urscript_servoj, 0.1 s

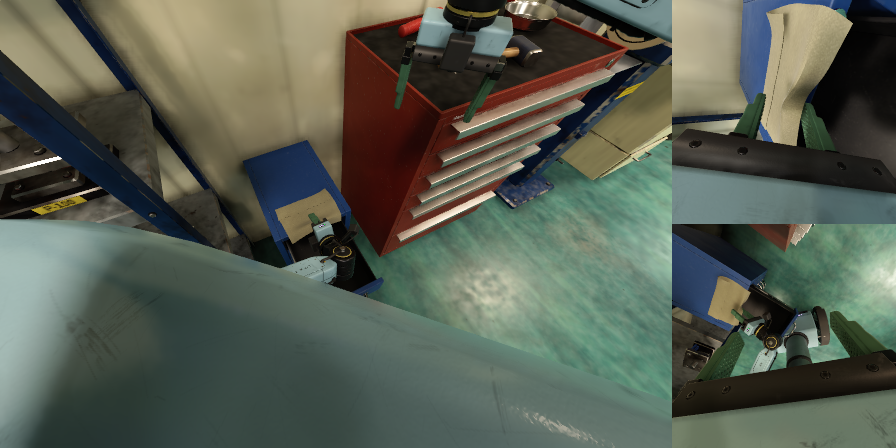R joints 97 10 -86 73 -85 97 -117, 499 -18 1044, 0 0 -100, 0 -100 0, 110. L joints 7 6 -45 70 -57 -79 16, 420 209 641, 63 64 -44, -31 -31 -90, 46. Torso joints 274. Camera 84 22 1289, 48 16 -86, 32 -95 0
servoj([1.6893, 0.1818, -1.4983, 1.2771, -1.4857, 1.6941, -2.0366]) # right
rq_move(0) # right
servoj([0.1206, 0.1061, -0.7819, 1.2294, -0.9869, -1.3782, 0.2735]) # left
rq_move(148) # left
set_torso([0.274])

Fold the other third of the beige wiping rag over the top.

servoj([0.1185, 0.0901, -0.7859, 1.2108, -0.9974, -1.3877, 0.2891]) # left
rq_move(233) # left
